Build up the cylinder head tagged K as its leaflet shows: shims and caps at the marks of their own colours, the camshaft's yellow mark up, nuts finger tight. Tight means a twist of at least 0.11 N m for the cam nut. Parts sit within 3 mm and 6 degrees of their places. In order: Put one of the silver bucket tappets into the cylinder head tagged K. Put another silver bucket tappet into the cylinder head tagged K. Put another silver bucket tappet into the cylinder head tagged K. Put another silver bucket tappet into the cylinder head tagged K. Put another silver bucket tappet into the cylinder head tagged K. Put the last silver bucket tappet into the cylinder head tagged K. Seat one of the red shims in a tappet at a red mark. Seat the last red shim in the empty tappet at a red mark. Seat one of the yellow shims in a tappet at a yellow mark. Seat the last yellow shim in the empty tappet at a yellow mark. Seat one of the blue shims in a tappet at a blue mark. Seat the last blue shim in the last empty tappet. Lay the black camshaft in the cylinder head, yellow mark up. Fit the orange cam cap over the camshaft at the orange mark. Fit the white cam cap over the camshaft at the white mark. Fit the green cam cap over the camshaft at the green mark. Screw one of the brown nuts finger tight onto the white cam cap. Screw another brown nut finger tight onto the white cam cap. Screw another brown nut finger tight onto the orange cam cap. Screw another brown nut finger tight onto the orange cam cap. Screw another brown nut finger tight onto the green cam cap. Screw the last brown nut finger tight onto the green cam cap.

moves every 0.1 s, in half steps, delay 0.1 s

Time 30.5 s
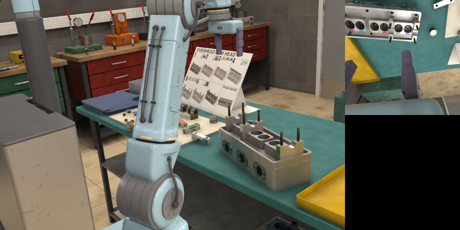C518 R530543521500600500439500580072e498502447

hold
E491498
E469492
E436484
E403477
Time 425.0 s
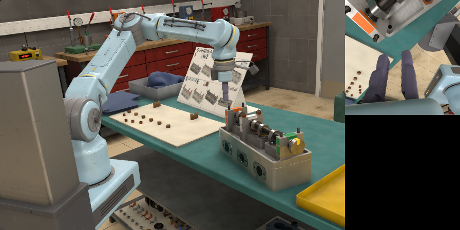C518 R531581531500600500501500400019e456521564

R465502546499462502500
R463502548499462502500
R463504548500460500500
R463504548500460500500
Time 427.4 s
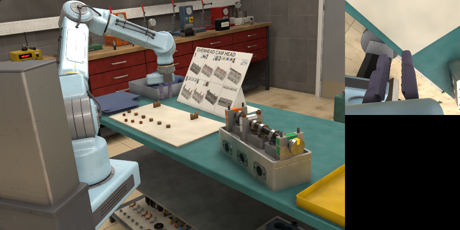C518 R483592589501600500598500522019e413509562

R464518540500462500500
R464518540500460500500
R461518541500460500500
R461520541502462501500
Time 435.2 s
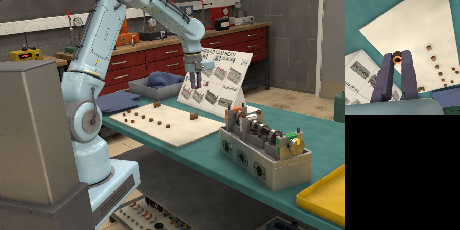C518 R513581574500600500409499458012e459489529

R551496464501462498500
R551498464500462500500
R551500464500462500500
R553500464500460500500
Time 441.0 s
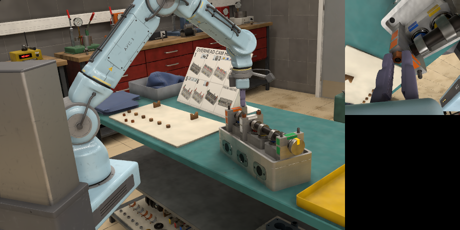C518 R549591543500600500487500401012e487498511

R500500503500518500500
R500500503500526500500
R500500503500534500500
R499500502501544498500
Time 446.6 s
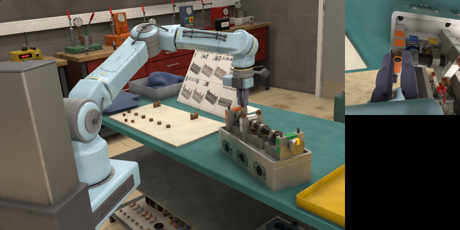C518 R550592543501600500561500421012e471533563

R500498500501518498500
R500498500501518498500
R500498500500520500500
R500498500500534500500e501522508
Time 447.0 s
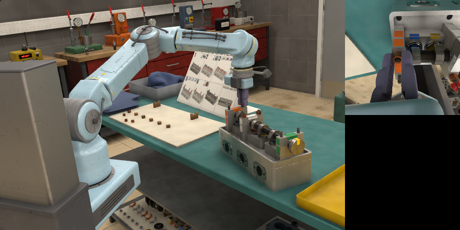C518 R550592543501600500550500413012e471535564

R499498502500548500500e500530513
R499498502501552498500e500530513
R499498502501554498500
R499498502500548500500
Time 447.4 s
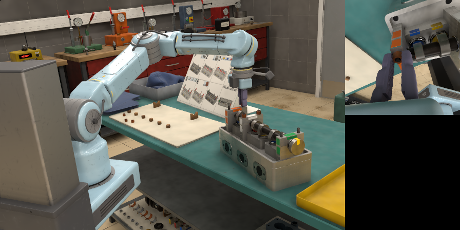C518 R549592543501600500517500401012e471541567

R499498502501540498500
R499498502501530498500
R502498501500520500500
R502498501500512500500
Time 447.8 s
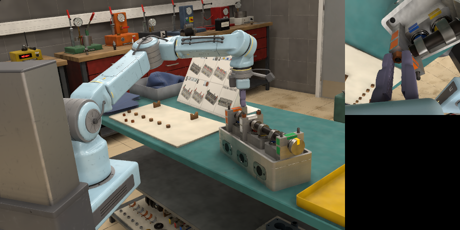C518 R549592543501600500490500401012e471545568

hold
hold
R500500500500500500500
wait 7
R500500500500500500514
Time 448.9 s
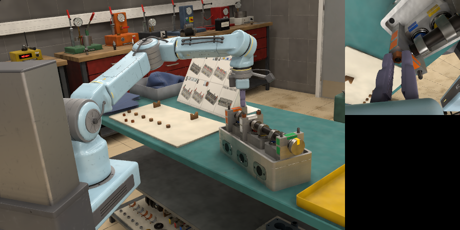C518 R549592543500600499486500401012e471545568

R500500500500500500511
hold
hold
hold
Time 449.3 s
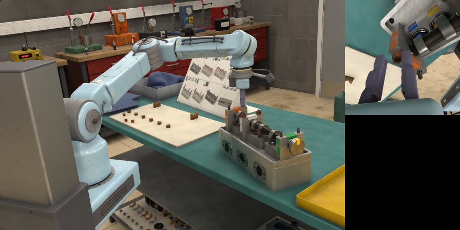C518 R549592543500600499486500401023e471545568

R501500498
R501500496503498500500
R501500493503488500500
R502498494500472500500
R505498497500450500500
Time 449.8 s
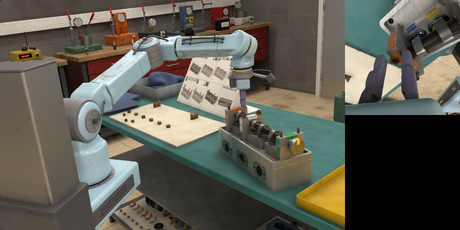C518 R549592542500600500496500400023e472543567

R507498498500430500500
R507498501500412500500
R509498505500398497500
R509498508500392497500e503454477
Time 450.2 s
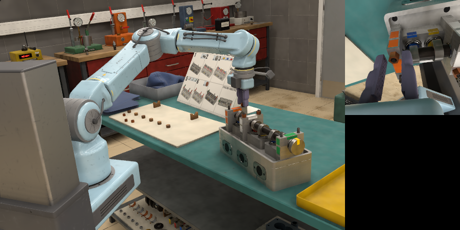C518 R551592542501600501556500417023e472533562

R508500509498388499500e506456474
R505500509498386499500e507454469
R502500510500388500500e505454468
R501498511500388500500
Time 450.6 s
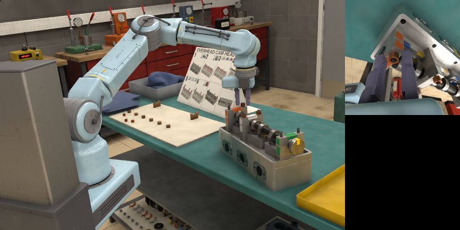C518 R552592544501600501599499488023e473523556

R500500513498390499500
R497498510498388499500
R494498511498386499500
R492500506498390499500
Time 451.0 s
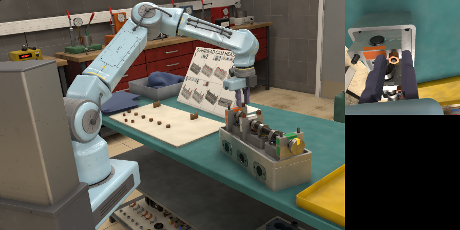C518 R552591546501600501575499567023e474513548

R489500507498390499500e504470467
R489500504500388500500e505472465
R489500501500386500500
R491500498498390499500
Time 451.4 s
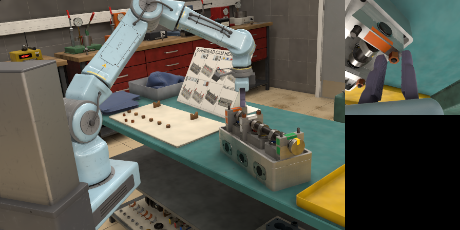C518 R549592547501600501500499600023e475506540

R490500497498388499500
R490498497498386499500
R491498492498390499500
R492500491498390499500
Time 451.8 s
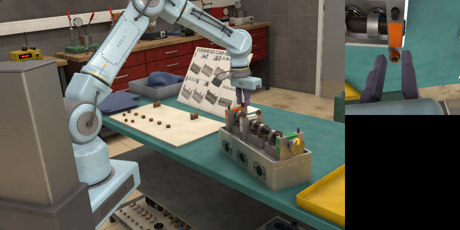C518 R547591546501600501425500566023e478500530

R495500491500390500500
R498500490500388500500e513486462
R499500489498388499500e514490465
R502500488498386499500e516492462
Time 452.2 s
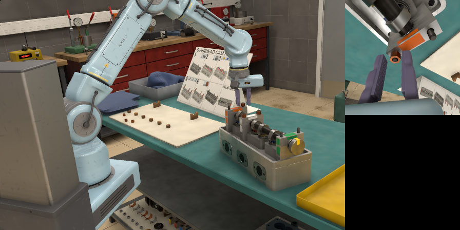C518 R547592544500600500401500488023e481497522

R505500488500388500500e517494460
R508500491500394500500e518496463
R506500492500406500500e517500467
R507500495500416500500e514500473
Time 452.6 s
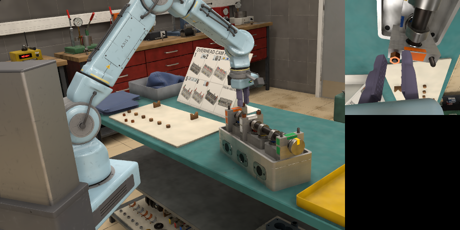C518 R548591542501600500439500421023e484497514

R505502497500430500500
R504502501500446500500
R504502501500460500500
R503502503500472500500
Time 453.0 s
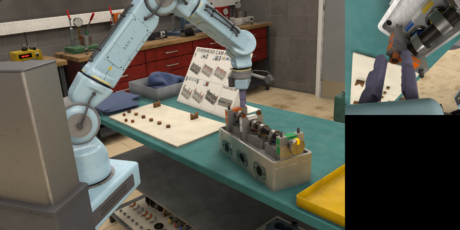C518 R549592542501600500477500403023e487497510

R502502504500482500500
R502502504500490500500
hold
R500500503
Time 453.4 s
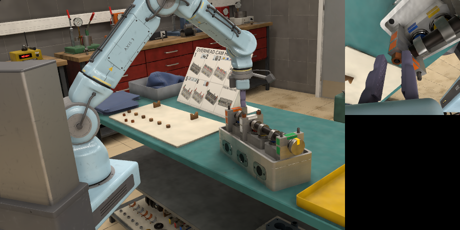C518 R549592542501600500487500401023e488498510

hold
R500500500
hold
R500500500500500500492
hold
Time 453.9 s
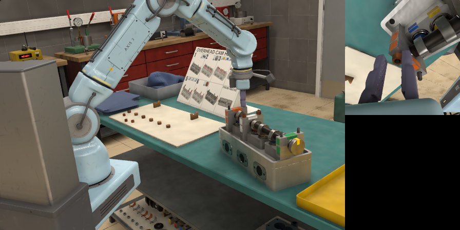C518 R549592543501600500487500401021e488498510

R500498500500500500479
hold
hold
hold
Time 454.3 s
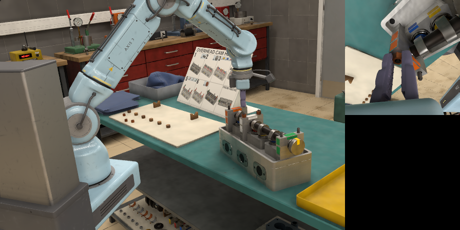C518 R549592543500600500487500401012e488498510

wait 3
R500498500500502500500
R500498500500508500500
R500498500501516498500
R498498499501526498500
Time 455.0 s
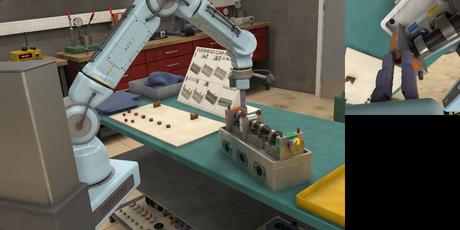C518 R549592543501600500481500402012e487498511

R498498499502534501500
R497498500502546501500
R497498500500552500500
R497498500500554500500
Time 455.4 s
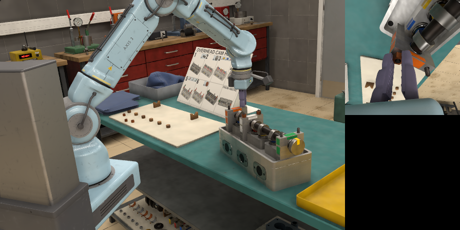C518 R549592543501600501450501413012e486497513

R497498500500554500500
R499498502500556500500
R497498503500556500500
R497498503500556500500
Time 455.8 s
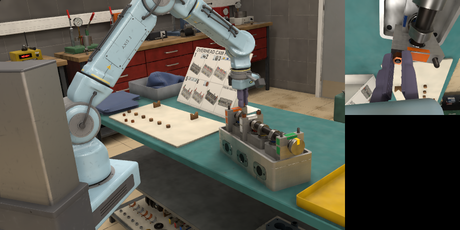C518 R548592543501600501419501441012e484497517

R499498504500556500500
R500498503502554501500
R500498503502554501500e489504522
R500498503500554500500
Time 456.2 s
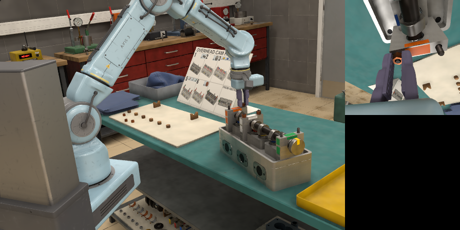C518 R548592544500600501402500479012e482498521

R500496503500554500500
R502496504500556500500
R502496504500556500500
R502496504500554500500
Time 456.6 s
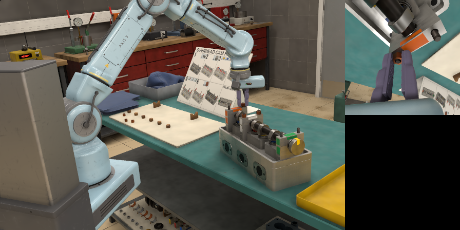C518 R548592544500600501402500521012e480499525

R503496503500554500500
R503496503500554500500
R503496503500554500500
R503496503500556500500
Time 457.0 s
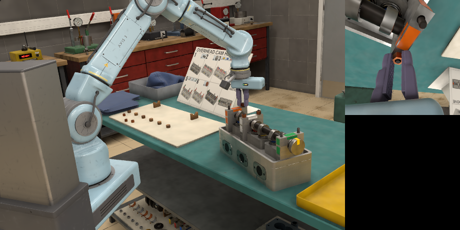C518 R548592545500600501419500559012e479500529

R503496503500554500500
R503496503500554500500
R504496501500556500500
R504496501500556500500e491514526
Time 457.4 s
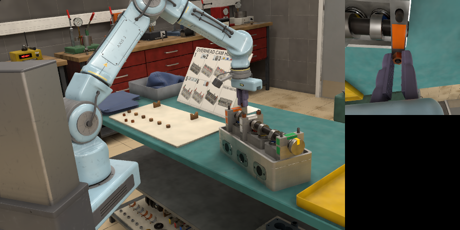C518 R548592545501600501450499586012e477502533

R504496501500554500500
R504496501500554500500
R504496501500554500500
R506496499500554500500
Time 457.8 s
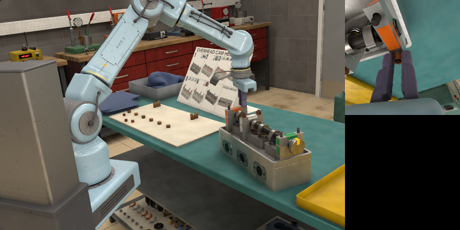C518 R549592546501600501489499599012e476505539

R506496499500556500500
R506496499500556500500
R506496499502554501500
R506496499502554501500
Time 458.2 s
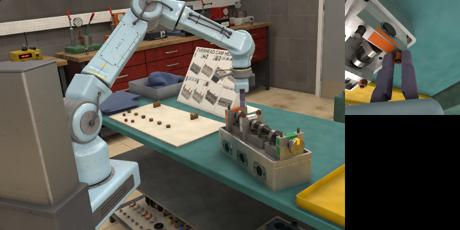C518 R550592546501600501531499595012e475508543

R505496497500554500500
R505496497500554500500e495520525
R505496497500556500500
R505496497500556500500
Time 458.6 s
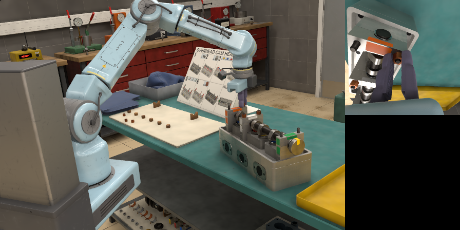C518 R550592545500600501567499575012e474512548

R504496498500554500500
R503496497500554500500
R504496495500556500500
R504496495500556500500
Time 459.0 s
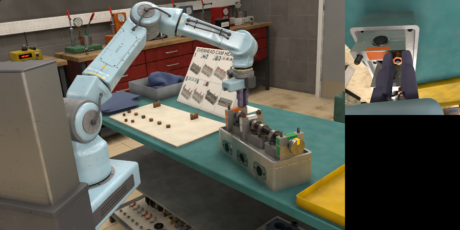C518 R551592545500600501591499541012e473516552

R504496495500556500500
R503496497500556500500
R501496496500556500500
R501496496500554500500e496526520
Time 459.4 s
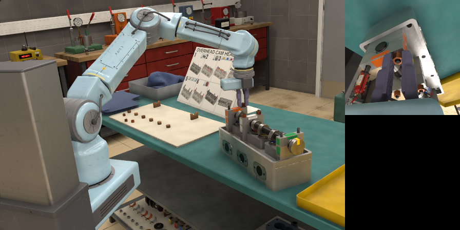C518 R551592544501600500600499501012e472521555

R501496496500554500500
R501496496500554500500
R499496494500556500500
R499496494500556500500
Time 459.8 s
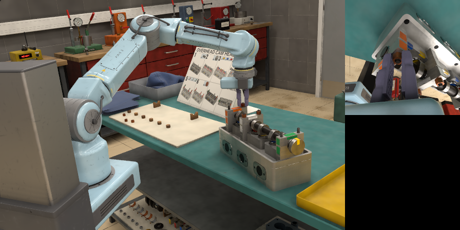C518 R551592544501600500592500460012e472526559

R498496496501556498500
R498496496501556498500
R498496496502554501500
R498496496502556501500
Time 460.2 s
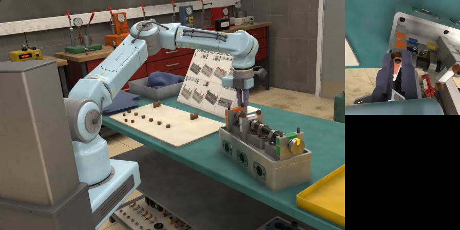C518 R550592543501600501567500426012e471531562

R498496496500554500500e499530514
R497496497500554500500
R497496497500554500500
R497496497500554500500
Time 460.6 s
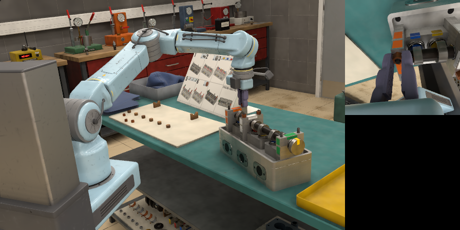C518 R550592543501600501532500405012e471538565

R497496497500554500500
R497496497500548500500
R497496497500540500500
R498496499500530500500
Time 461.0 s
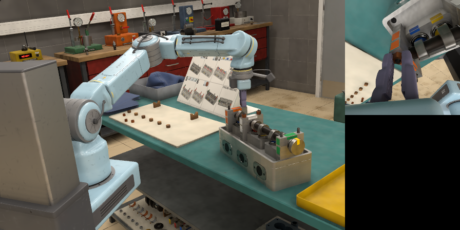C518 R549592543501600500496500400012e471543567

R498496499500520500500
R498496499500510500500
hold
hold
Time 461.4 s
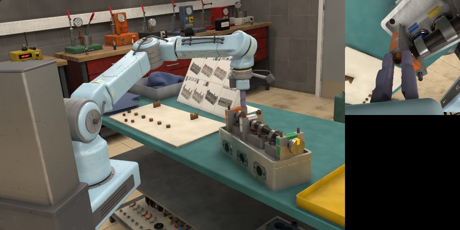C518 R549592543501600500486500401012e471544568

R500500500
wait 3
R500500500500500500514
R500500500500500500511
hold
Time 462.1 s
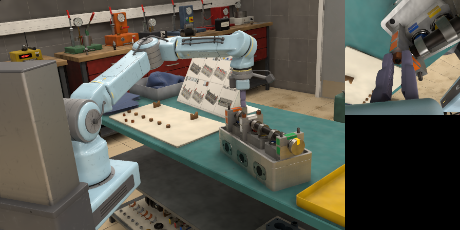C518 R549592543500600500486500401020e471544567

hold
R498498499
R501496496
R502494494500494500500
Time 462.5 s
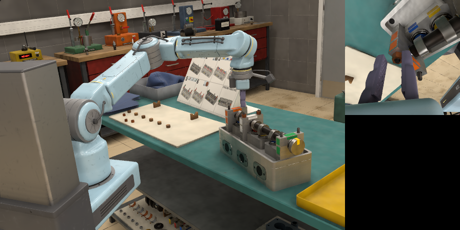C518 R549592542501600500486500401023e471544567

R502494494500478500500
R504496495500458500500
R507498498500436500500
R509500502500416500500
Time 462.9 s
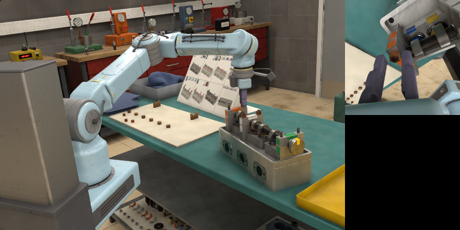C518 R550591541500600500516500401023e472538565

R507500504500400500500
R508500506498392499500e503452474
R508498506498390499500e503456474
R505498509500386500500e504454470
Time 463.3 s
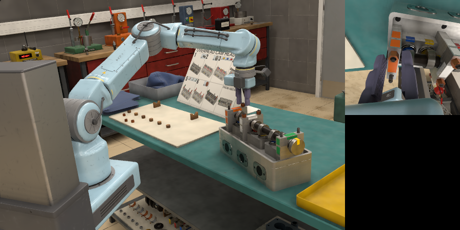C518 R552591542501600500582499442023e473528559

R504500511500388500500
R503500513500386500500
R498498512500390500500
R498498509498390499500
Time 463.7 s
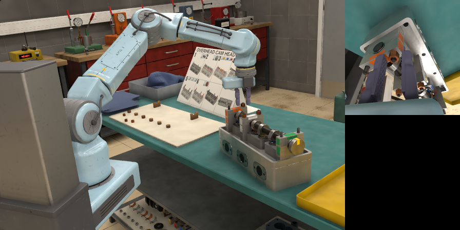C518 R552591545500600501597499523023e474518552

R495500509498388499500
R492500509500388500500e505466468
R492500506500386500500
R491500505498388499500
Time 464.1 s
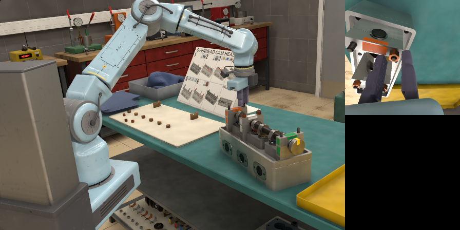C518 R551591546500600501547499588023e475510544

R490500502498388499500
R489498501500388500500
R488498498500388500500
R489500494498390499500
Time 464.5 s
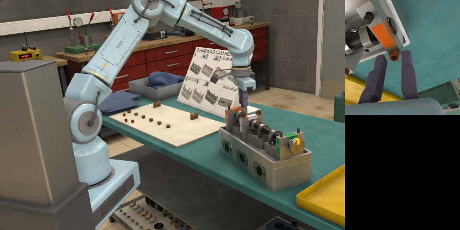C518 R549591547500600501475499597023e476505537

R491500495498388499500e506480464
R494500492500388500500e508484465
R495500491500388500500
R496500489498388499500
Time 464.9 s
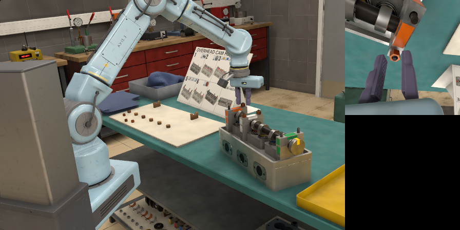C518 R547591545500600500407500536023e479499527

R498500490500388500500
R499500489500390500500
R505500488500388500500
R506498489501390498500
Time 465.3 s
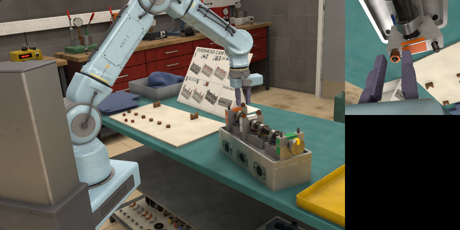C518 R547591543500600500412500453023e483497517

R506500492501402498500
R505500494500414500500
R505502497500430500500
R507502498500442500500
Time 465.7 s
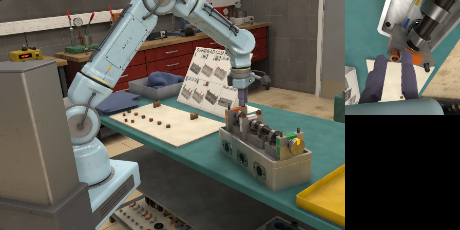C518 R548591542500600501458501409023e486497511

R506500499500454500500
R503502503500468500500
R502502504500480500500
R502502504500488500500
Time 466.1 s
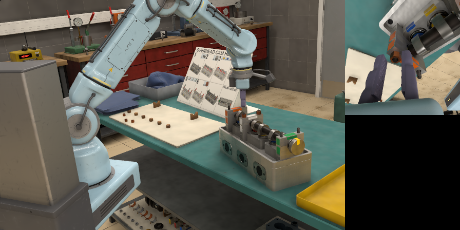C518 R549592542500600500484501401023e488498509

R502500504
hold
hold
R499502502500500500492
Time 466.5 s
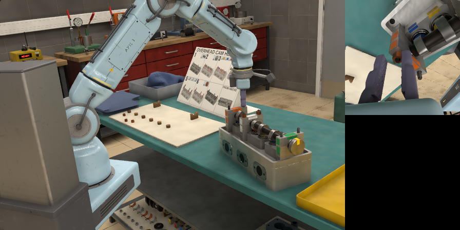C518 R549592542500600501486501401023e488498509

R499504502500500500477
R499504502
hold
hold
